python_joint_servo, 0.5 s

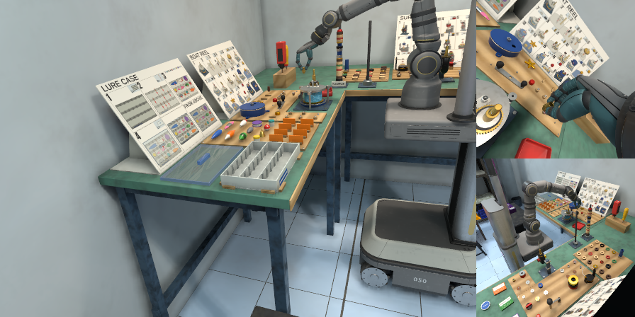R joints -7 1 -15 111 11 28 -15, 513 -30 943, 6 0 -100, 100 0 6, 2, tips 12 30 104, 20 48 105, 5 43 104. Torso joints 428. Base. Camera 167 1428 1223, 40 -82 -42, -91 -39 -11
arm.servo_j([-0.122, 0.016, -0.253, 1.941, 0.187, 0.489, -0.259])
arm.gripper.move(0.002)
arm.move_thumb(0.012, 0.030, 0.104)
arm.move_index(0.020, 0.048, 0.105)
arm.move_middle(0.005, 0.043, 0.104)
torso.move(0.428)
base.move(0.000, 0.000, 0.000)

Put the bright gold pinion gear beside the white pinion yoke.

arm.servo_j([-0.169, -0.232, -0.010, 2.131, -0.226, 0.516, 0.316])
arm.gripper.move(0.000)
arm.move_thumb(0.014, 0.039, 0.101)
arm.move_index(0.018, 0.039, 0.102)
arm.move_middle(0.005, 0.041, 0.103)
